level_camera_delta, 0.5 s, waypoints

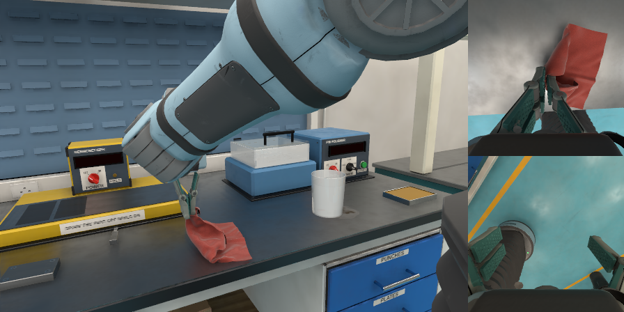R 833 159 411, 0 100 0, 93 0 -37, 120. L -111 249 629, -2 100 7, 94 -1 34, 2. Camera 339, -1 21 98, 100 4 0

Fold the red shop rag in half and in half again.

R500500500 L452542483502500502498
